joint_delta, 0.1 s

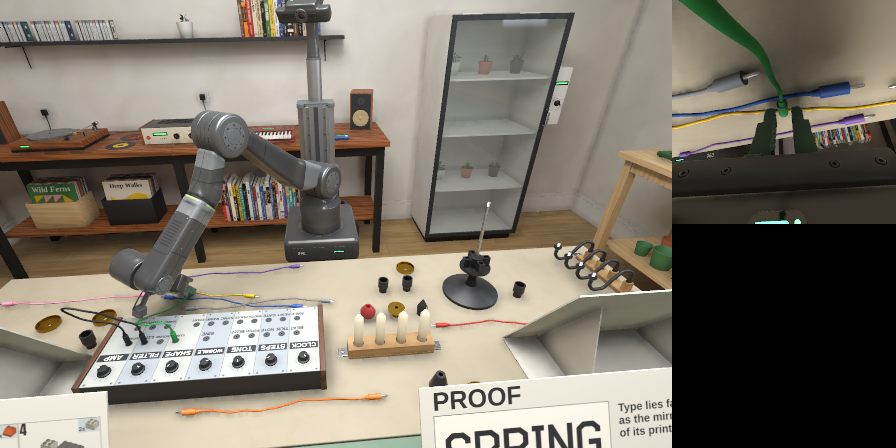R joints 38 64 66 -13 87 -14, 357 -389 23, -58 19 -79, -32 -95 0, 16. Torso joints 455. Base. Camera 1155 0 668, -87 4 -49, 6 100 -2

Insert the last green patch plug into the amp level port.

R499503504498492498500 B500500500
